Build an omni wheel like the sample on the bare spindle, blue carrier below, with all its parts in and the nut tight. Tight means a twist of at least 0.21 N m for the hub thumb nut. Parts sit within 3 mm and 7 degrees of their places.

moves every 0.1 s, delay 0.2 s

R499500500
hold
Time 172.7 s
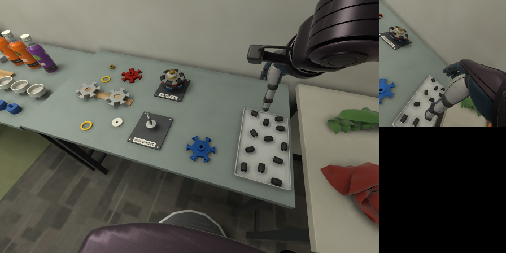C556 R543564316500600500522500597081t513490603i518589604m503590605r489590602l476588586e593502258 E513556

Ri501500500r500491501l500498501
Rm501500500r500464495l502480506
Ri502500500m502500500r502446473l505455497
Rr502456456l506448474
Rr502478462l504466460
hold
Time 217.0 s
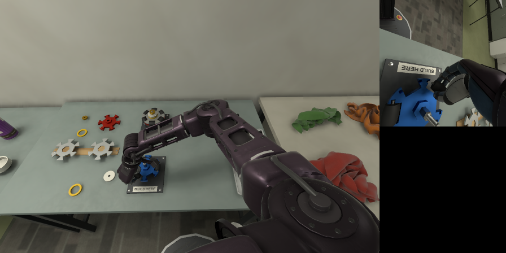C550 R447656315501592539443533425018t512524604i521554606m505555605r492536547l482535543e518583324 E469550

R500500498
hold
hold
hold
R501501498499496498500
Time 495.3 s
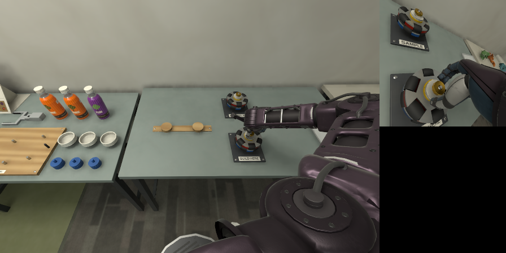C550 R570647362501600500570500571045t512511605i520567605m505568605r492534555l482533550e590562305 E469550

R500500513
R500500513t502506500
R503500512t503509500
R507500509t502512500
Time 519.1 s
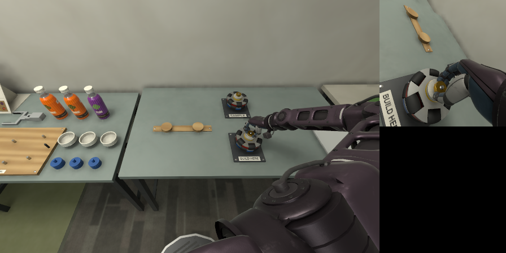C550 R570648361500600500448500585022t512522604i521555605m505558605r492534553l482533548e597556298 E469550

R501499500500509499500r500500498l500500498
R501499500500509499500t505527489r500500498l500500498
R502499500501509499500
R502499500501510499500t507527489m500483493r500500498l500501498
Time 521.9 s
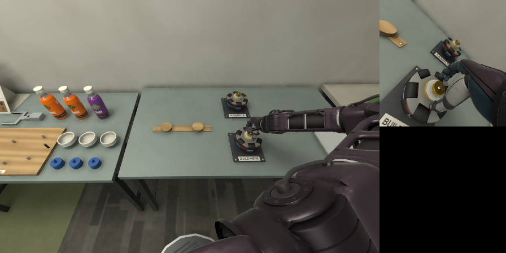C550 R570645362500600500500500600053t512505605i520570605m505571605r492534554l482533550e597555297 E469550

R491457481r500499501
R490459480e502466485
R491468482
R493478487499500500500
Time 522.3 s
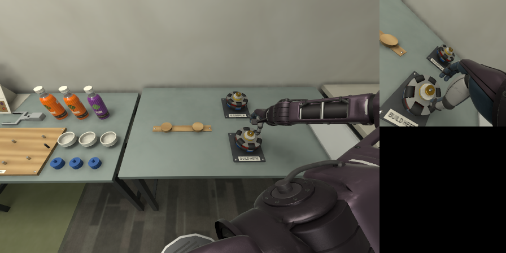C550 R568629357500600501500499600051t512508604i520570605m505571605r492534555l482533550e600542291 E469550

R495489493
hold
hold
hold
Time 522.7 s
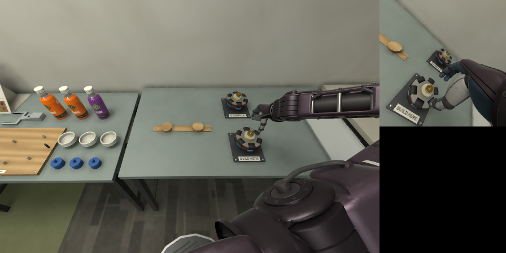C550 R565619351500600500500500600051t512508604i520570605m505571605r492533555l482533550e600534287 E469550

hold
hold
hold
R499500500
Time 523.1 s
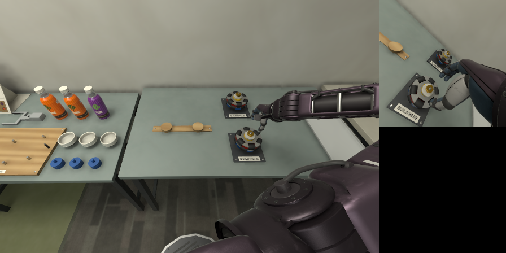C550 R565619351500600500500500600051t512508604i520570605m505571605r492533555l482533550e600533287 E469550

hold
hold
hold
hold
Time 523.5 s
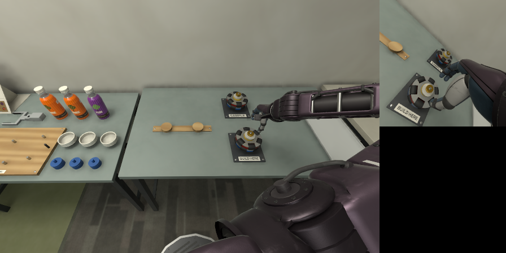C550 R565619351500600500500500600051t512508604i520570605m505571605r492533555l482533550e600534287 E469550

done
